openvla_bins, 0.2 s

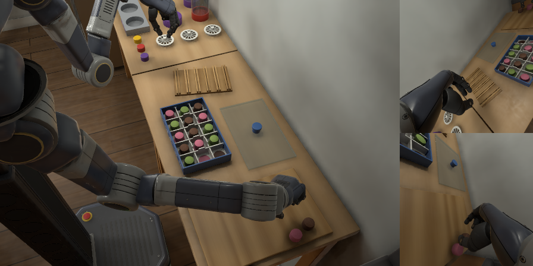R 211 185 830, 30 68 67, 44 -72 54, 18, tips 15 24 124, 15 70 126, 6 43 74, -10 40 66, -21 39 60. L -114 -326 1062, 0 61 79, -100 -4 3, 13, tips 15 -33 124, 24 -61 126, 6 -61 126, -10 -40 66, -22 -39 59. Base. Camera 852, 0 -61 -79

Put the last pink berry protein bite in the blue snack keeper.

147 155 116 127 129 130 48 128 128 128 128 128 128 128 128 128 128 128 128 128 128 128 128 128 128 128 128 128 35 128 128 128 128 128 128 128 128 128 128 128 128 128 128 128 128 128 128
